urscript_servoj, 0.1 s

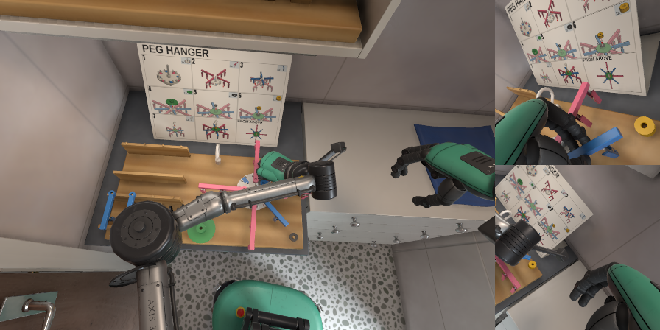R joints 158 35 -133 111 -60 47 -151, 452 -69 348, -1 -1 -100, 87 50 -2, 40, tips 15 19 124, 23 74 125, 7 74 125, -10 41 66, -22 39 60. L joints 84 34 -89 99 49 -106 118, 519 157 112, 1 0 -100, -54 -84 -1, 6, tips 15 -35 124, 25 -55 125, 6 -57 125, -10 -43 56, -22 -42 51. Torso joints 322. Base. Camera 256 215 747, 40 2 -92, 18 -98 6
servoj([2.7545, 0.6186, -2.3242, 1.9411, -1.0439, 0.8126, -2.6371]) # right
rq_move(148) # right
set_thumb([0.015, 0.019, 0.124]) # right
set_index([0.023, 0.074, 0.125]) # right
set_middle([0.007, 0.074, 0.125]) # right
set_ring([-0.010, 0.041, 0.066]) # right
set_little([-0.022, 0.039, 0.060]) # right
servoj([1.4655, 0.5945, -1.5453, 1.7219, 0.8584, -1.8556, 2.0546]) # left
rq_move(239) # left
set_thumb([0.015, -0.035, 0.124]) # left
set_index([0.025, -0.055, 0.125]) # left
set_middle([0.006, -0.057, 0.125]) # left
set_ring([-0.010, -0.043, 0.056]) # left
set_little([-0.022, -0.042, 0.051]) # left
set_torso([0.322])
set_base([0.000, 0.000, 0.0000])

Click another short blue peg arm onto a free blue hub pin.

rq_move(149) # right
set_index([0.024, 0.074, 0.126]) # right
servoj([1.4405, 0.6529, -1.5285, 1.7981, 0.8197, -1.8009, 2.1246]) # left
rq_move(255) # left
set_thumb([0.020, -0.069, 0.107]) # left
set_index([0.019, -0.037, 0.117]) # left
set_middle([0.005, -0.041, 0.117]) # left
set_little([-0.021, -0.041, 0.052]) # left
set_base([0.000, 0.000, 0.0001])
